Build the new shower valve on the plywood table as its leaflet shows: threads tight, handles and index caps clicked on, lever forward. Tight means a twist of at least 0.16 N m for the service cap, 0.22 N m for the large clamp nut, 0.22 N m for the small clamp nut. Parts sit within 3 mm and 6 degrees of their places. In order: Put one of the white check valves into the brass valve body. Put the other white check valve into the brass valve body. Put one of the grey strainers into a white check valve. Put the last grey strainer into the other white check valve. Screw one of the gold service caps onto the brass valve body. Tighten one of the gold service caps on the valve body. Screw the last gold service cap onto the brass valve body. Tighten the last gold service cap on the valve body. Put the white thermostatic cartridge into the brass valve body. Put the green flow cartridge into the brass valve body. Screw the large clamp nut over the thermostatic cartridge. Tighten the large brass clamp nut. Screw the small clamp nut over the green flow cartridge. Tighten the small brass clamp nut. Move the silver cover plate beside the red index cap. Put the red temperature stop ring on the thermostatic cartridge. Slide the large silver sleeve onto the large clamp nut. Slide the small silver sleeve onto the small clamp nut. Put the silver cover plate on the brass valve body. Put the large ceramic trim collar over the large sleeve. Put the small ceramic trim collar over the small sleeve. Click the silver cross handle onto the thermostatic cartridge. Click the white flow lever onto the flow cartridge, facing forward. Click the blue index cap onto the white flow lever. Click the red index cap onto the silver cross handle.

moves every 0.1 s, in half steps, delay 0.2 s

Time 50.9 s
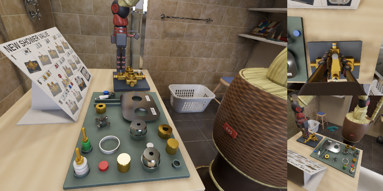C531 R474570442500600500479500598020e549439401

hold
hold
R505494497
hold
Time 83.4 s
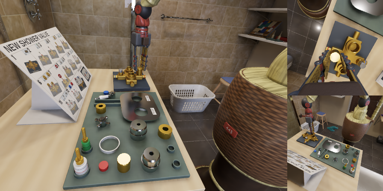C531 R500569447500600500417500444032e563428404

hold
R500496498500504500500
R500498498501514502500
R500498498501528502500
R500500498500542500500
R500500498500552500500
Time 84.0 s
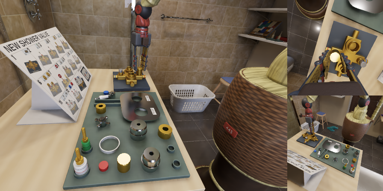C531 R500569447500600501412500453032e563428403

R500500498500556500500
R500500498500556500500
R500500498500556502500
R500500498500558502500
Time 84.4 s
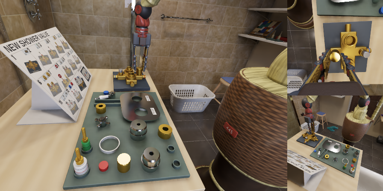C531 R500569447500600500400500491032e563428404

R500498498500558500500
R500498498500556502500
R500500498500556502500
R500500498500556502500
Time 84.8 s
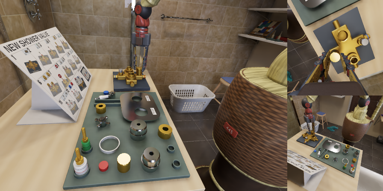C531 R500569447500600500404500528032e563428404

R500498498500556502500
R500498498500556500500
R500500498500556500500
R500498498500556502500
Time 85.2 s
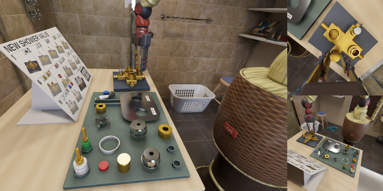C531 R500569447500600500423500564032e563428404

R500498498500558502500
R500500498500558502500
R500500498500556500500
R500498498500556500500
